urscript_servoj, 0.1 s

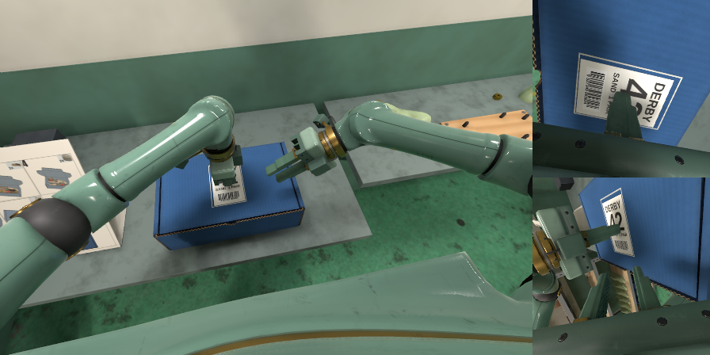R joints 44 52 -65 107 120 -54 43, 387 -97 197, 0 83 -56, 0 -56 -83, 32. L joints 52 8 -66 82 90 -121 13, 434 17 128, 0 0 -100, 100 0 0, 0. Torso joints 477. Base. Head -12 57. Camera 95 -14 651, 53 -11 -84, -20 -98 0
servoj([0.7730, 0.9108, -1.1347, 1.8715, 2.0989, -0.9416, 0.7461]) # right
rq_move(181) # right
servoj([0.9103, 0.1473, -1.1527, 1.4343, 1.5644, -2.1113, 0.2336]) # left
rq_move(255) # left
set_torso([0.477])
set_base([0.000, 0.000, 0.0000])
set_head([-0.2023, 0.9997])

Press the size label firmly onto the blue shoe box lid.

servoj([0.7739, 0.9094, -1.1346, 1.8687, 2.1008, -0.9433, 0.7456]) # right
servoj([0.9050, 0.1460, -1.1521, 1.4239, 1.5486, -2.0984, 0.2189]) # left
rq_move(252) # left
set_head([-0.2046, 0.9982])
